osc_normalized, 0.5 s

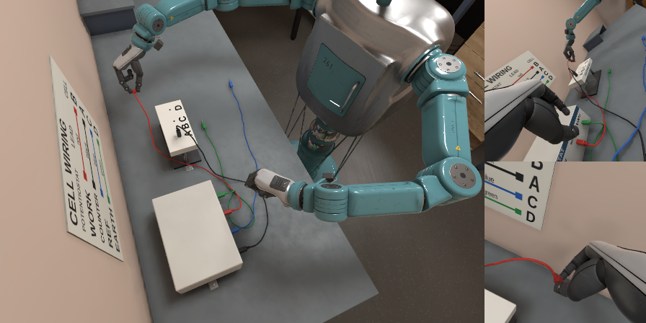R 715 -346 1035, 14 34 -93, 96 -28 5, 1, tips 15 36 124, 16 58 125, 7 45 63. L 597 175 1046, 15 -31 -94, -42 84 -34, 13, tips 15 -27 125, 15 -66 125, 7 -44 74. Base. Camera 832 374 1711, -33 -38 -87, -81 58 6

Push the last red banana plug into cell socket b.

[0.039, 0.280, 0.102, 0.398, -0.115, -0.053, 1.00, 0.000, 0.000, 0.000, 0.000, 0.000, 0.000, 0.000, 0.000, 0.000, 0.000, 0.000, 0.000, 0.000, 0.000, 0.000, 0.73, 0.000, 0.000, 0.000, 0.000, 0.000, 0.000, 0.000, 0.000, 0.000, 0.000, 0.000, 0.000]
